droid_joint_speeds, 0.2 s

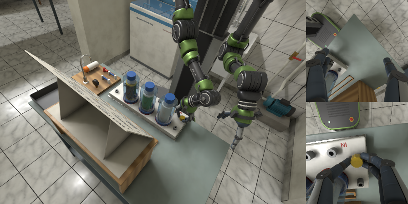R joints -59 33 38 -20 -106 -30, 363 178 59, 0 0 -100, 1 100 0, 20, tips 0 -21 145, 12 17 147, -12 16 147. L joints 24 -13 123 -10 -71 -164, 400 384 206, 0 0 -100, 77 64 0, 126, tips 0 75 145, 12 -73 147, -12 -73 147. Torso joints 783. Base. Camera 907 275 750, -57 -32 -76, -60 79 12

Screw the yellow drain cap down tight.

[0.06, 0.10, -0.19, 0.30, -0.06, 0.48, 0.96, 0.000, 0.000, 0.000, 0.000, 0.000, 0.000, 0.000, -0.005, -0.002, 0.00, 0.00, 0.00, 0.00, 0.00, 0.00, 0.00, 0.000, 0.000, 0.000, 0.000, 0.000, 0.000, 0.000, 0.000, 0.000, 0.000, 0.000, 0.000, 0.00]
